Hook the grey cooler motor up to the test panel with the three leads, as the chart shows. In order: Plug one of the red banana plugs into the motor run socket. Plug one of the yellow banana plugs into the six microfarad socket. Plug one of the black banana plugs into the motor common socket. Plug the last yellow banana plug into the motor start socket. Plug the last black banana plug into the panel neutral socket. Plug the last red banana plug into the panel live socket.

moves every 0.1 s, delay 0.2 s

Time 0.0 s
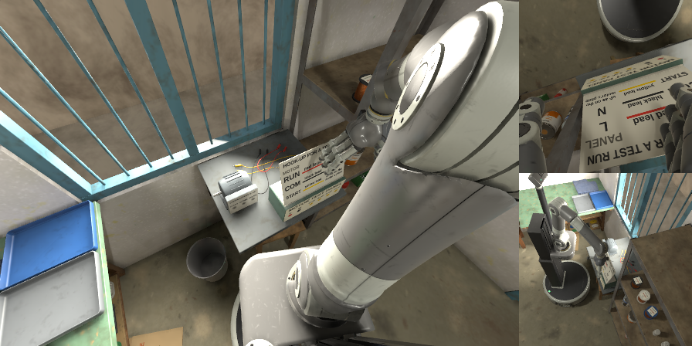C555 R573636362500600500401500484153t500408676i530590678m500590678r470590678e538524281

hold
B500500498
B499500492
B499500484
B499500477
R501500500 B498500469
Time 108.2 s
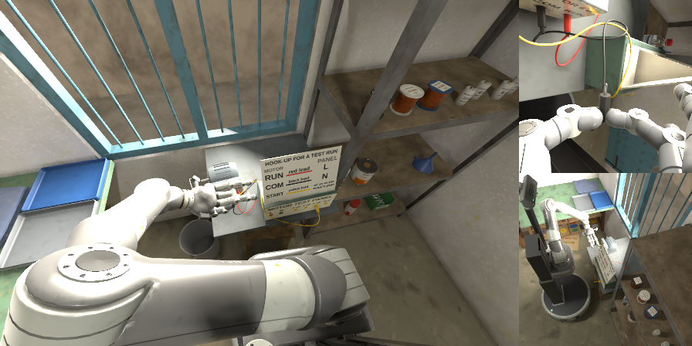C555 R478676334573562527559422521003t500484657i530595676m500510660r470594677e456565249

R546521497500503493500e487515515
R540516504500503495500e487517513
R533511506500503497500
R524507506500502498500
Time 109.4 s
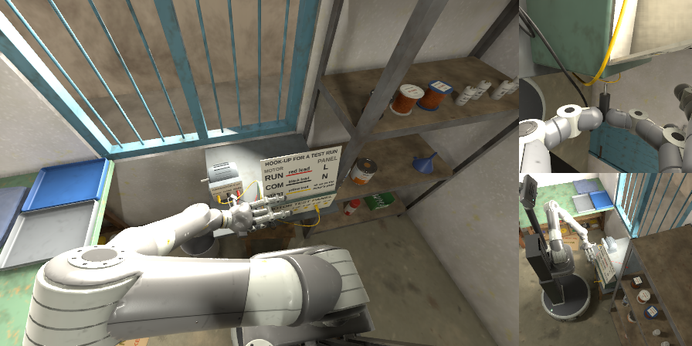C555 R508689332584549523546413517003t500484657i530595676m500510660r470595676e448576257

Ri500515490r500515490
Ri500514489r500514489
Ri500512490r500512490
Ri500508493r500508493
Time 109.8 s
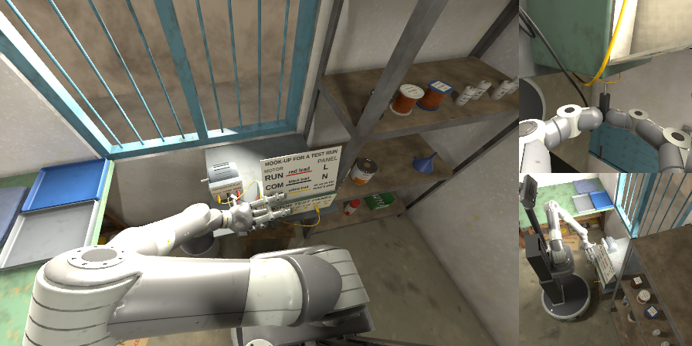C555 R508689332584549523546413517003t500484657i530613666m500510660r470614666e448576257

Ri500504497
hold
hold
R500504500501501501500
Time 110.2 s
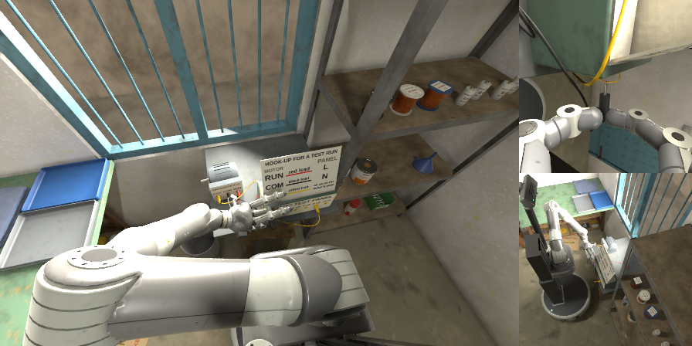C555 R508689332584549523546413517003t500484657i530626656m500510660r470626656e448576257

R501509500502501501500
R501516500
R501521500
R501525501
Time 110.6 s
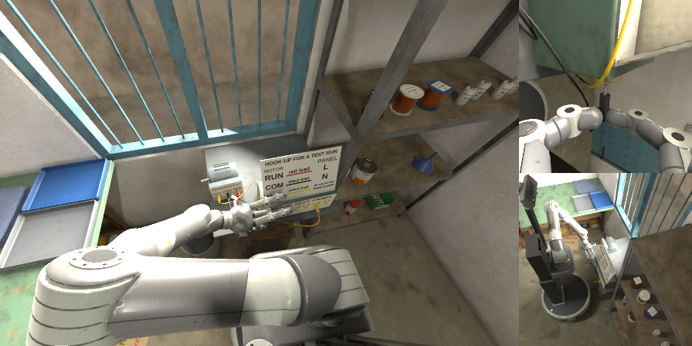C555 R509693332584549523547413514003t500484657i530626656m500510660r470626656e446580258

R502528502
R503528502500500501500
R505525500
R508519500
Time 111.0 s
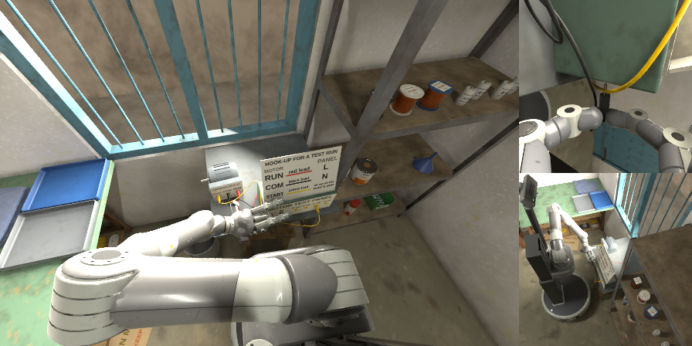C555 R510705332584549523547413514003t500484657i530625656m500510660r470626656e441591261

R512513501
R516505502
R518498503
R519494504
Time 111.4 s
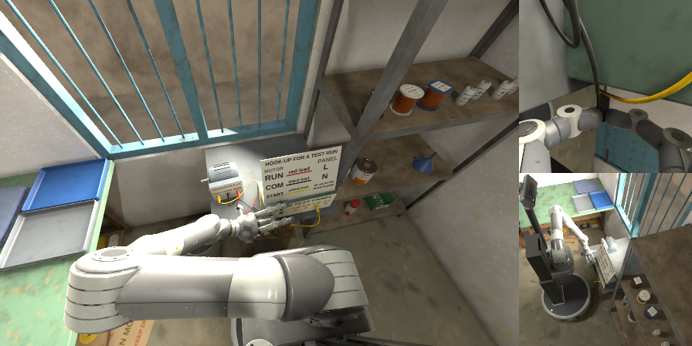C555 R515711333584549523547413514003t500484657i530625656m500510660r470626656e440596263

R518492504
R514493503
R510494501
R506496501
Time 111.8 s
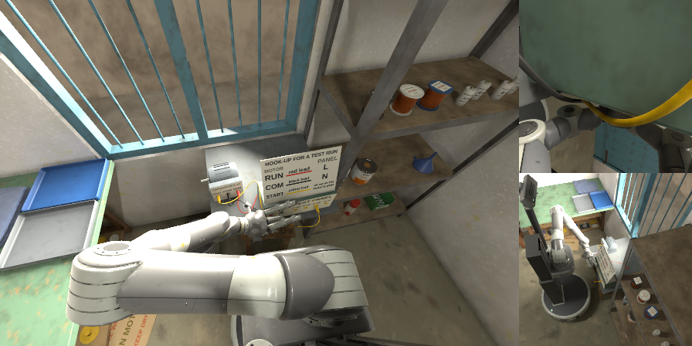C555 R522709335584550523547413515003t500484657i530625656m500510660r470626656e440595265

hold
R501499500
R500499500
hold
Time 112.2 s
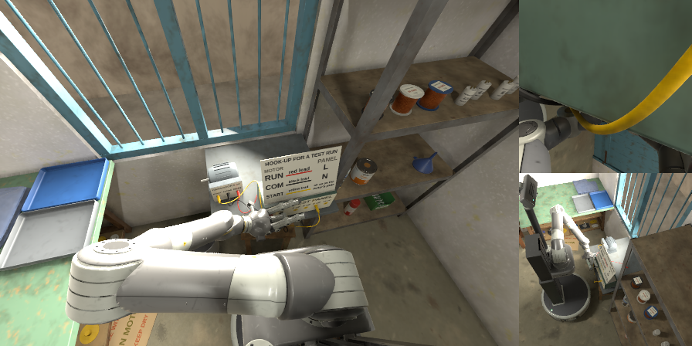C555 R524707335584549523547413514003t500484657i530625656m500510660r470626656e440595265

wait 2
R500501502
R499501505
R499501505
R500500504
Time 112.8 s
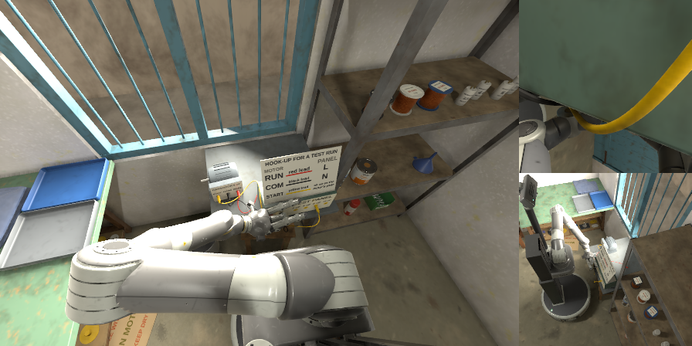C555 R524708336584549523547413514003t500484657i530625656m500510660r470626656e440595266

R500500504
R499500505
R498500505
R498500505i500501499
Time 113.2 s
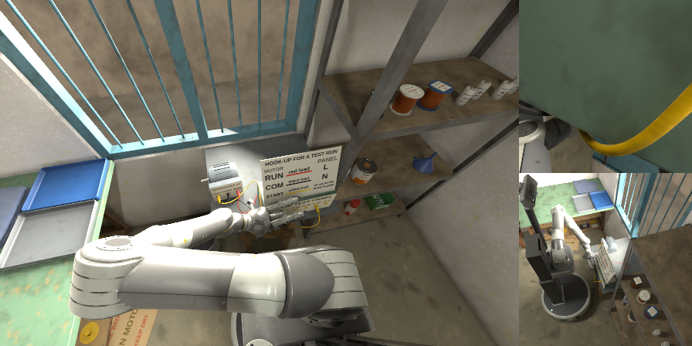C555 R523708338584549523547413514003t500484657i530625656m500510660r470626656e440595267

R498500506i500502498
R498500507
R498501507500500500500i500502498
R497501507i500501499
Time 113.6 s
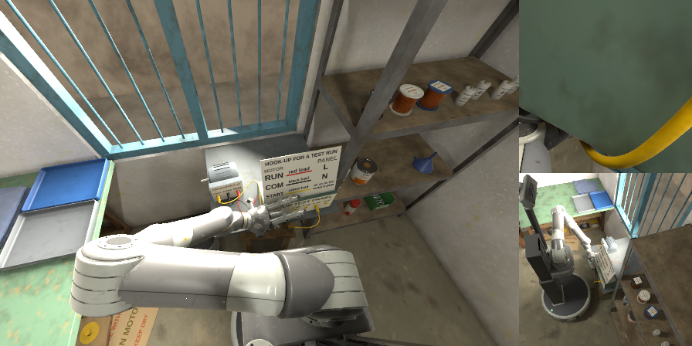C555 R523707339584549523547413514003t500484657i530626655m500510660r470626656e439595268

R497500508500500500500i500500501
R497500509500499500500
R497500509
R497500508500500500500
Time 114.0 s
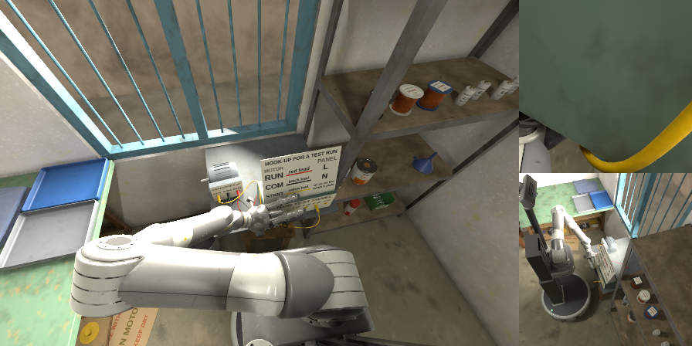C555 R523707340583550525548413513003t500484658i530628654m500510660r470626656e439595268

R500500501i500501499
Ri500505495
hold
hold
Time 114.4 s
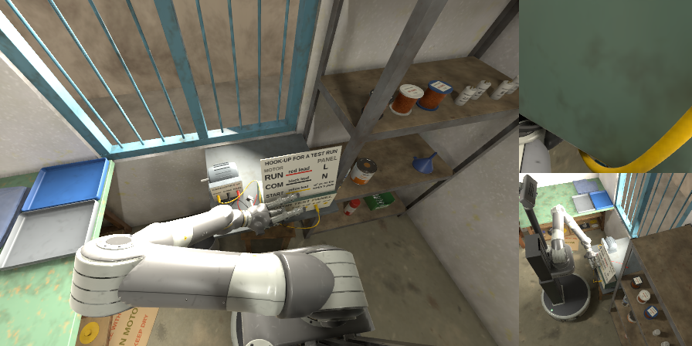C555 R523707341582551525549414514003t500484658i530626655m500510660r470626656e440595267

hold
R500500500t500499500i500494506m500492494r500499501
R499500499t500493500i500492507m500512500
Rt500492500i500492507m500514500
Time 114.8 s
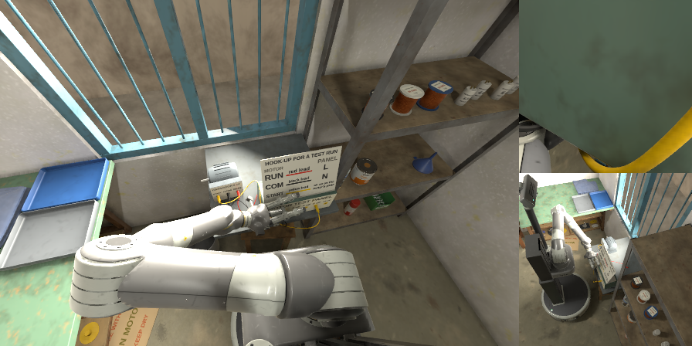C555 R523707341583550525549414514003t500484658i530630652m500510660r470626656e440595267

R498499499t500493500m500515501
R494496498t500497500i500497503m500504501
R489493497t500501500i500500501m500498500
R484490496i500502498
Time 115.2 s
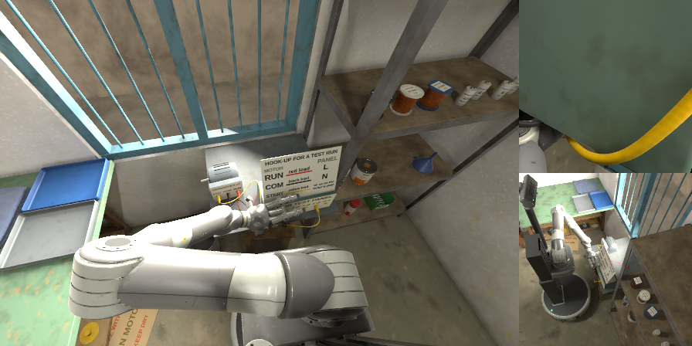C555 R521706340583550525549414514024t500476658i530622659m500524660r470625657e440594266

R482489495m500498500
R488492496i500502498
R497497499
hold
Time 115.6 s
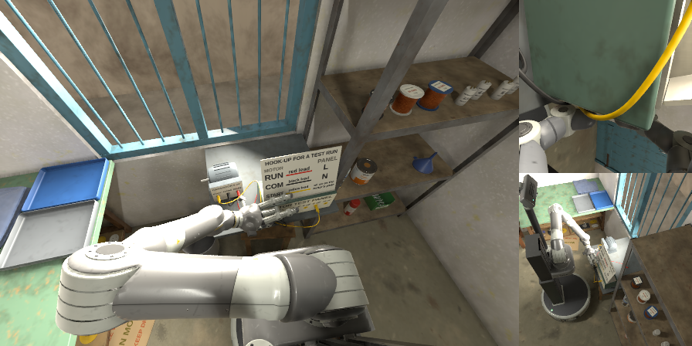C555 R515703338582551525549414514020t500478658i530623658m500520660r470625657e441590263

hold
R496496496499501500500t500498500m500502500
R491491491
R486486485498501501500
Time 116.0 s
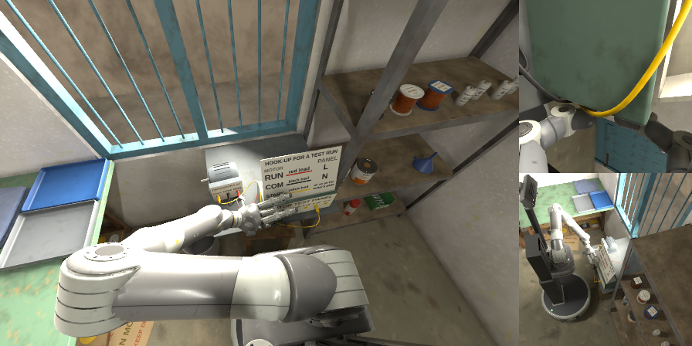C555 R514701337583550524548414514020t500478658i530624657m500521660r470625657e442588262

R481481480497502501500
R473475480498501502500
R465472482498499503500
R457470490498497504500
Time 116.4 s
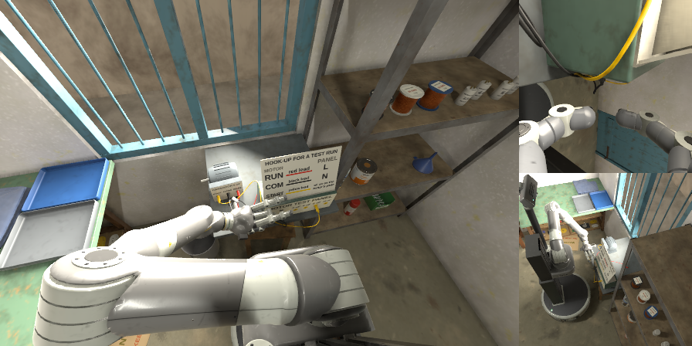C555 R507695331582553522550415515023t500476658i530624657m500522660r470625657e445581258

R451470502499496505500
R449474513499495506500
R451479522498495507500
R458483532498496507500
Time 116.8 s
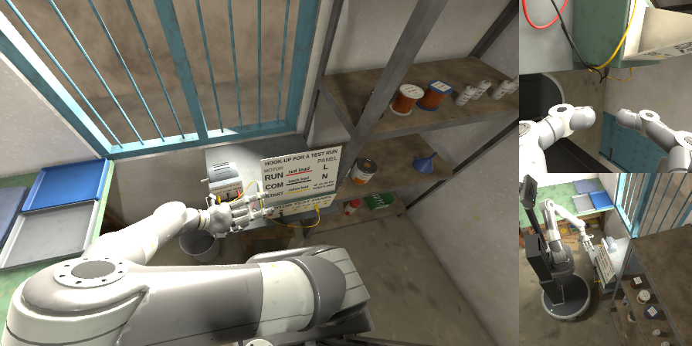C555 R484680329575561526557420521023t500476658i530624657m500522660r470625657e456564252

R465485541498497507500
R473488550497499509500
R482490557496501510500
R493493560496503510500
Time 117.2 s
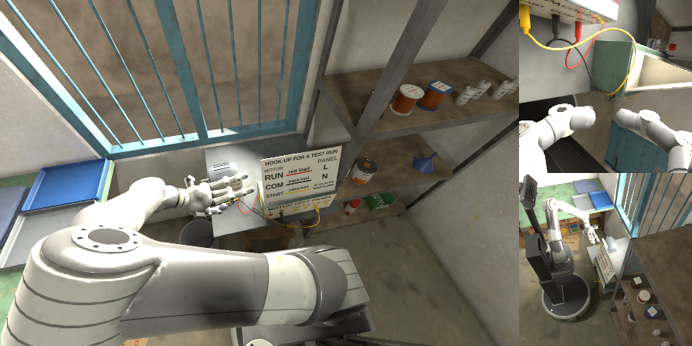C555 R467674346567570526565429527023t500476658i530624657m500522660r470625657e457561263

R501496559497505510500
R510500556498507511500
R517503553498508511500
R522505550498509511500
